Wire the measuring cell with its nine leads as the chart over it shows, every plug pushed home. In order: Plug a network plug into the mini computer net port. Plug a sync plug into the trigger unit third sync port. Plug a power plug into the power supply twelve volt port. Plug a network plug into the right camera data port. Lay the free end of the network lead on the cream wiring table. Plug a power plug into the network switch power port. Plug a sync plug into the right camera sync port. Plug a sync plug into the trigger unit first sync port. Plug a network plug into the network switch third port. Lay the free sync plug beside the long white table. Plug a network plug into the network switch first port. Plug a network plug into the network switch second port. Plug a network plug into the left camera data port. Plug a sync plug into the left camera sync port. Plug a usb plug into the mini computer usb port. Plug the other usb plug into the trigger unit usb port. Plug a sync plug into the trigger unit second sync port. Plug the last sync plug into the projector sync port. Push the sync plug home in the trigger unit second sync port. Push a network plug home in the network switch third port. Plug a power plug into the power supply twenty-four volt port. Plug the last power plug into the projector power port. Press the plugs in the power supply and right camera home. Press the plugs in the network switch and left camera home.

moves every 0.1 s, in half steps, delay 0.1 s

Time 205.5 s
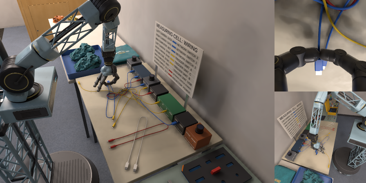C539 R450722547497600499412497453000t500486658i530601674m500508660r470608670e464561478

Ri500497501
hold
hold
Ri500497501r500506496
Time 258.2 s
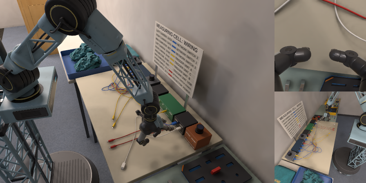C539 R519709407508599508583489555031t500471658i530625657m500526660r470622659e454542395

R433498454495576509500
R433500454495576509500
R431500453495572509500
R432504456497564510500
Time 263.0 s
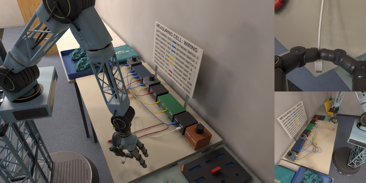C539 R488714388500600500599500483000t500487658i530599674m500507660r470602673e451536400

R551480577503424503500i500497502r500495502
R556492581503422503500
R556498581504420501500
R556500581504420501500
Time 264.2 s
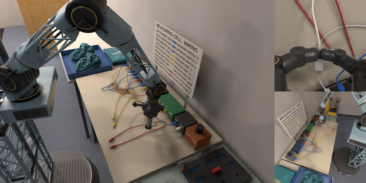C539 R520709436493600500509501600000t500487658i530595676m500507660r470595676e462547408

R558518575499438502500
R558530569500454500500
R553538552500472500500
R545542535499486497500
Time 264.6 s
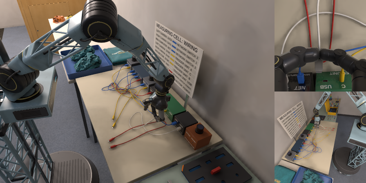C539 R532712451492600496465501594000t500487658i530595676m500507660r470595676e471558413

R533536521e526544512
R522526511501500498500e518532504
R513514504
hold
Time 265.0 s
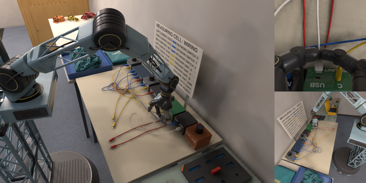C539 R540719456492600495459501591000t500487658i530595676m500507660r470595676e477568416

hold
hold
hold
R510498503
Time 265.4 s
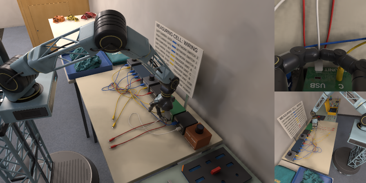C539 R540720457493600496459501591000t500487658i530595676m500507660r470595676e478568417

R519496506502500501500
R519498506
R511502504
R505502504
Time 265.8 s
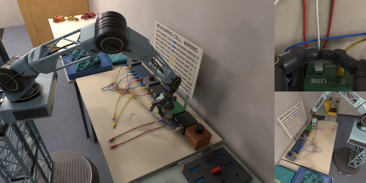C539 R543720458492600496459500591000t500487658i530595676m500507660r470595676e478570416

R505504504
R506502502500498500500
R508498502500496500500
R507494504500494500500
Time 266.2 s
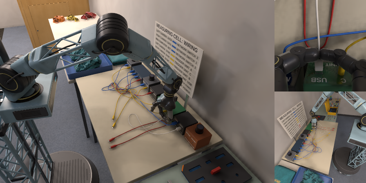C539 R544721458492600496459500591000t500487658i530595676m500507660r470595676e479571417

R507494504500492500500
R507496504
hold
R505498504501500498500
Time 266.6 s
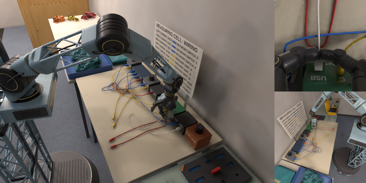C539 R545720458492600496455500589000t500487658i530595676m500507661r470595676e479572417

hold
hold
R508496507501494498500
R512496510501490498500
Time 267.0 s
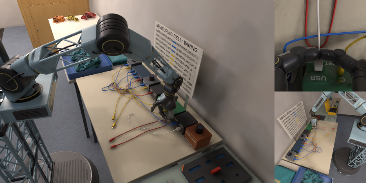C539 R545720458492600496455500589000t500487658i530595676m500507660r470595676e479572417

R515496513500490500500
R517496514500494500500
R513498511
hold
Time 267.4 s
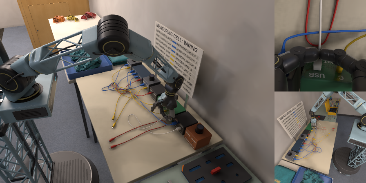C539 R546720459492600495451500587000t500486658i530595676m500507660r470595676e480573417

hold
R505498504
R499498502t500505497i500508496m500493495r500507497
R497498501t500499499i500519490m500502498r500520489
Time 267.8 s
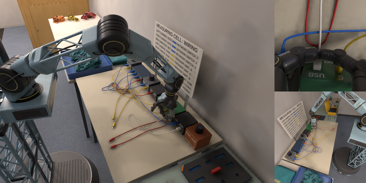C539 R546720459493600495451500587000t500486658i530595676m500507660r470595676e480572417

R496498501t500496499i500523486m500508499r500522487
R496496499t500495500i500520486m500510500r500523484
R496490499t500495500i500512490m500508501
R494478498500502500500t500497500i500509492r500510492
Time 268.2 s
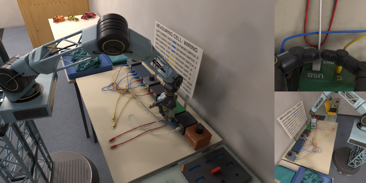C539 R545720459493600495450500587006t500484658i530615665m500513659r470615665e479571417

R486464506502508501500t500499500m500501500r500510491
R465452525503528499500i500506494r500506494
R446450544501548498500t500499500i500503497m500501500r500502498
R431462573501564496500t500496500m500505500r500503497
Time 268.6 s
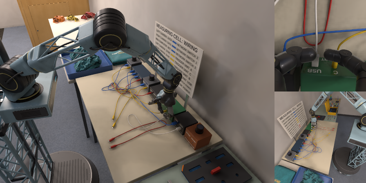C539 R542713461493600497458500591012t500481658i530619662m500516660r470624658e476565417

R424478589501574496500t500492500i500506495m500508500
R422492595501580498500t500489500m500511500r500503497
R423492597501580498500t500488501m500512500r500503497
R422492595501578498500t500488501m500512501
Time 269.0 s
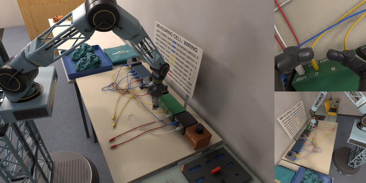C539 R528708477495600500507500600025t500475658i530621660m500523660r470623659e469552432

R424492594501576498500t500487506m500512506
R428492588499572497500t500487511m500510510
R431492587499570497500t500489513m500510513
R433492586499568497500
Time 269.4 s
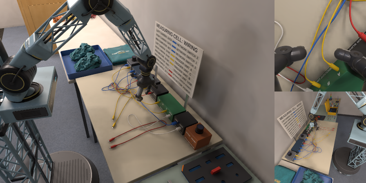C539 R512707496498600502558500582054t500461663i530624657m500538665r470623659e460544452

R434494582499566497500
R432496581498560499500t500499502
R432494583498552499500t500498501
R432492581498542499500t500501499
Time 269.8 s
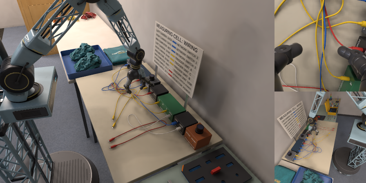C539 R499705513501600501589499546068t500453673i530624657m500544674r470623659e449539472

R442492572498526499500e457494558
R454494559t500502499
R468498540500502500500
R480498525
